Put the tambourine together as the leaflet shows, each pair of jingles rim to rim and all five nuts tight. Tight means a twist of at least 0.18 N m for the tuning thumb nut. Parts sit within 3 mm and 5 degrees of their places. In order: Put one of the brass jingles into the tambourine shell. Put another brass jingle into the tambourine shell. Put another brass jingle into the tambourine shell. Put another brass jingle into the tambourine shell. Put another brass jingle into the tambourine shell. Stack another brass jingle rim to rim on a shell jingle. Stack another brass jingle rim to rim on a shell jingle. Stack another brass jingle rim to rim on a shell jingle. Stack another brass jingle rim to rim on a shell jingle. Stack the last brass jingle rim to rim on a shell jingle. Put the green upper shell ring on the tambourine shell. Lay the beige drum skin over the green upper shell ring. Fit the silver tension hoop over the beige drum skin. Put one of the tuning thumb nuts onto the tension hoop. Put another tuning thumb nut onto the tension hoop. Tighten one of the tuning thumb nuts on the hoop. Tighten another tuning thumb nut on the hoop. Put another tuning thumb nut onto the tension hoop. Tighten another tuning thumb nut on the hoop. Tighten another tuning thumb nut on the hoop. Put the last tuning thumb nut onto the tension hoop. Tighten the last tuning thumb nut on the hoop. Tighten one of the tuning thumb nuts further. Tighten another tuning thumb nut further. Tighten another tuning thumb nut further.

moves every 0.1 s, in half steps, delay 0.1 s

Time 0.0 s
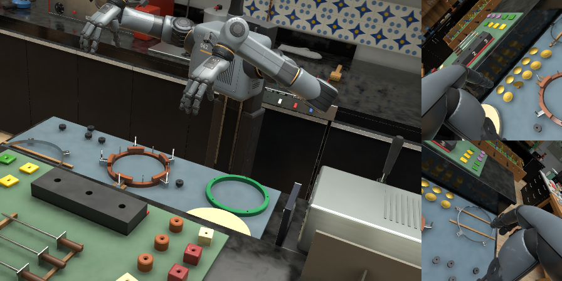C529 R428618601500600499441499420096t517487622i529606624m506607625r482607621e416616693 L510629537499600500560500580096t517513622i529394623m506393625r482393621e605624568

hold
R500496500 L500498500
R500490500e500490500 L500490500e500490500
R500480500e499480502 L500480500e500478500
R502470501e499470502 L502470501e502470501
R501462503e500462500 L501462503e502462501
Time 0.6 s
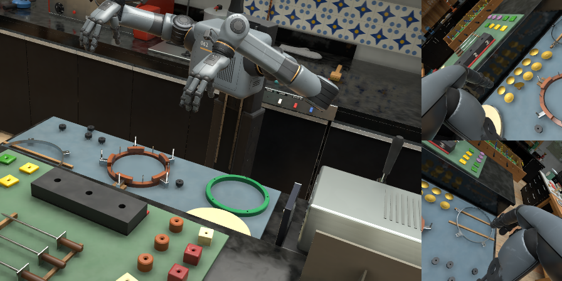C529 R428615601500600499441499420096t517487622i529606624m506607625r482607621e416613693 L510626537500600501560500580096t517513622i529394623m506393625r482393621e605622568

R501454503e500456500 L501454503e498456499
R500446500e501452498 L500446500e496452498
R500450500e502454496 L500450500e496456498
R500458500e501460498 L500458500e498462499
R500464500e500464500 L500462500e500464500
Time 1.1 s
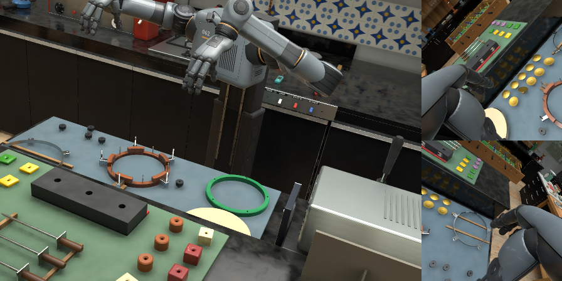C529 R428602602500600499441499420096t517487622i529606624m506607625r482607621e416601693 L510613537500600501560500580096t517513622i529394623m506393625r482393621e604610568

R500466500e500464500 L500464500e500464500
R500466500e500464500 L500466500e502464501
R500464500e500464500 L500464500e500464500
R500464500e500464500 L500464500e500464500
R500464500e500464500 L500464500e500464500
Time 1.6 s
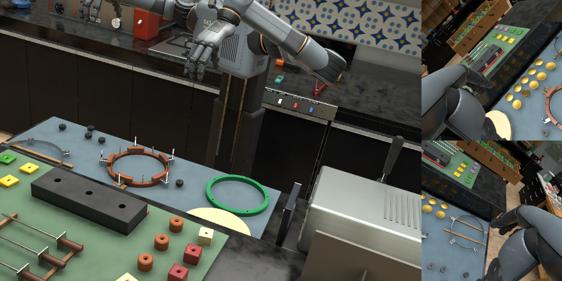C529 R428592601500600499441499420096t517487622i529606623m506607625r482607621e416591693 L510603537500600500560500580096t517513622i529394623m506393625r482393621e604600567

R500464500e500464500 L500464500e500464500
R500464500e500464500 L500464500e500464500
R500464500e500464500 L500464500e500464500
R500464500e500464500 L500464500e500464500
R500464500e500464500 L502464501e500464500
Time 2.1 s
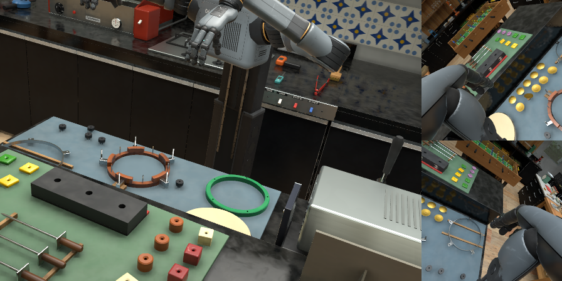C529 R428582601500600499441499420096t517487622i529606624m506607625r482607621e416581693 L510593537500600500560500580096t517513622i529394623m506393625r482393621e604590567

R499462502e500464500 L502462501e500464500
R501464503e499464502 L499464502e500464500
R502460501e500460500 L499460502e500458500
R500460500e500460500 L500460500e502458501
R500460500e500460500 L500460500e500462500
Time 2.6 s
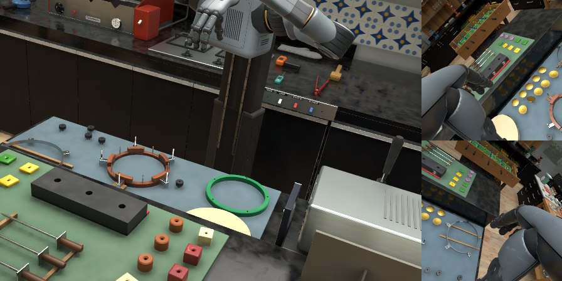C529 R428571601500600499441499420096t517487622i529606624m506607625r482607621e416571693 L510582537499600500560500580096t517513622i529394623m506393625r482393621e604579567

R500462500e500462500 L500462500e500462500
R500462500e500462500 L500464500e502462501
R500466500e499464502 L500466500e502464501
R500474500e498466504 L502472501e505466502
R500482500e498478504 L502482501e503476503
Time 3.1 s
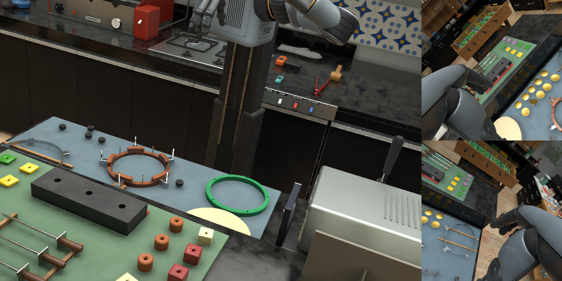C529 R428561601500600499441499420096t517487622i529606623m506607625r482607621e416560693 L510572537499600500560500580096t517513622i529394623m506393625r482393621e604569568

hold
hold
R500498500 L498498499
hold
hold
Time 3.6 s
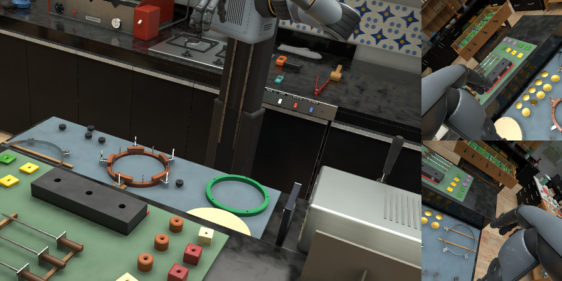C529 R428560601500600499441499420096t517487622i529606623m506607625r482607621e416557693 L510571537500600500560500580096t517513622i529394623m506393625r482393621e605566568

hold
B503500507
B509500519
R500500496 L502500496 B516500535
B521501548
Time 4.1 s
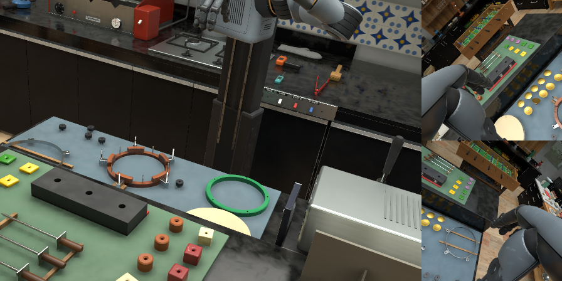C529 R430559597500600499443499418096t517487622i529606623m506607625r482607621e415557689 L513570535499600500557500582096t517513622i529394623m506393625r482393621e606566568

R500504485 L502506486 B526502560
R504502486 B530502567
B532502569
B533502570
B532502570
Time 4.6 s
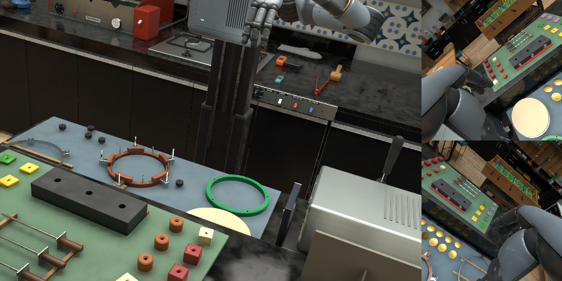C529 R447560556500600499465499406096t517487622i529606623m506607625r482607621e410557647 L543571516499600500536500593096t517513622i529394623m506393625r482393621e624566572

B530502566
B527502557
B522501546
R500498504 B516501533
L497496507 B510500520
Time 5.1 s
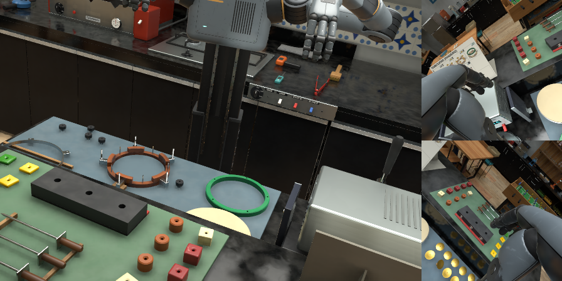C529 R471560524500600500486500401096t517487622i529606623m506607625r482607621e415557602 L573572507499600500514500599096t517513622i529394623m506393625r482393621e640566580

hold
R492498512 L491494509
hold
R497498503
hold
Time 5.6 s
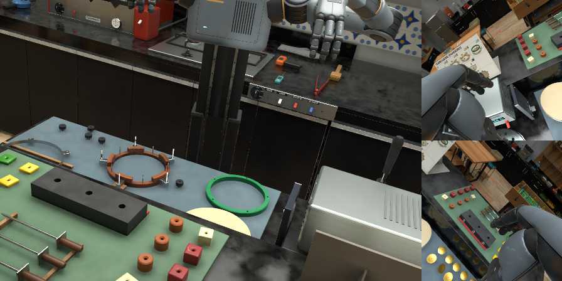C529 R472560523500600499489499401096t517487622i529606623m506607625r482607621e416557596 L575570508499600500512500599096t517513622i529394623m506393625r482393621e642566581

hold
hold
hold
hold
hold
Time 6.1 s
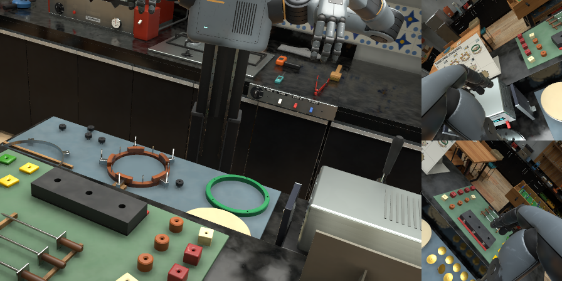C529 R473560522500600499489499401096t517487622i529606623m506607625r482607621e416557596 L576571507499600500512500599096t517513622i529394623m506393625r482393621e642566581

hold
R505504498502500496500
R514512498502500490500
R525520498501498483500e496510505
R536528503503498473500e492518507
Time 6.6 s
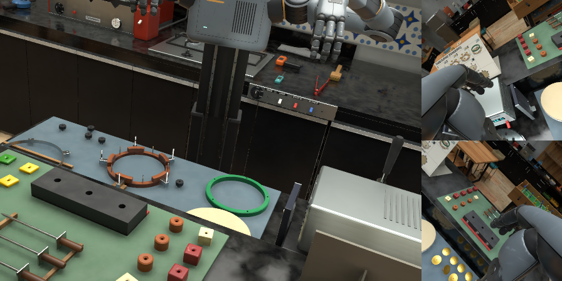C529 R475561522505600500489501401096t517487622i529606623m506607625r482607621e416558596 L575571507499600500512500599096t517513622i529394623m506393625r482393621e642566581

R545534507508500462500e492526507
R555538509511502452500e491530511
R562536513515504443500e489534515
R570530516521508433500e487542518
R571522519528514423500e488546521
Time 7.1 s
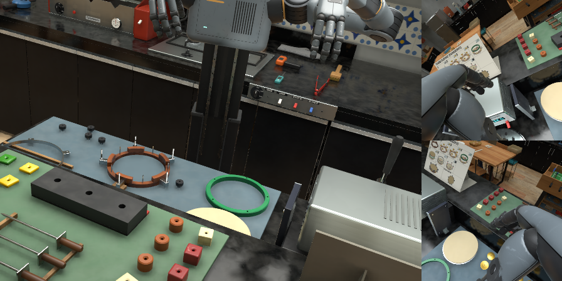C529 R491570525546588509491515402096t517487622i529606623m506607625r482607621e414565599 L575571507499600500512500599096t517513622i529394623m506393625r482393621e642566581

R566510519536522415500e484552530
R554496516545528409500e488554532
R539484506556534400500e486554540
R514478489565542395500e485550548
R483482470575548391500e487554553
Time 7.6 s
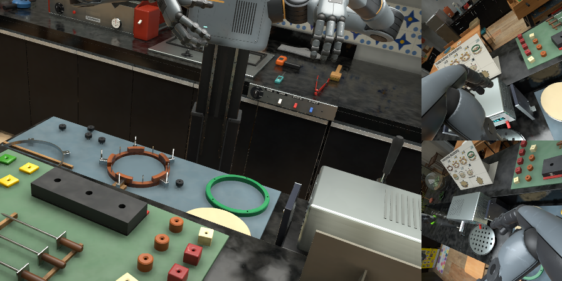C529 R508568528598516512500560420096t517487622i529606623m506607625r482607621e410579606 L575571507499600500512500599096t517513622i529394623m506393625r482393621e642566581

R450494451585554389500e490552557
R418520435594560389500e492548562
R388556428598564388500e495544566
R362600431602570390500e495538570
R347648451606574392500
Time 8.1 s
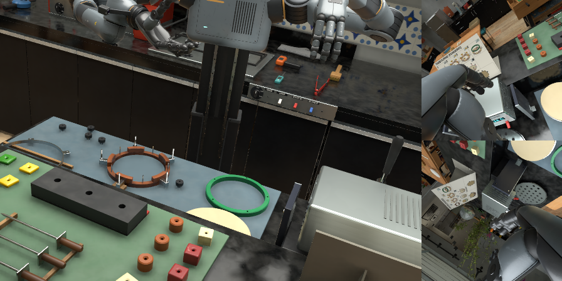C529 R481575508546445430559578478096t517487622i529606623m506607625r482607621e407593626 L575571507499600500512500599096t517513622i529394623m506393625r482393621e642566581

R342688482607580394500
R348714515605584398500
R364716549599584402500e504516563
R386698574589584409500
R414666584578580414500
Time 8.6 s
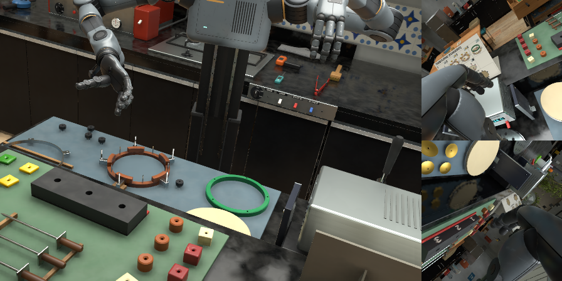C529 R442627510464523410592525469096t517487622i529606623m506607625r482607621e407598641 L575571507499600500512500599096t517513622i529394623m506393625r482393621e642566581

R439626578566576422500
R455590565556570429500
R472564553547564435500
R484542541537558442500
R493524530530550448500
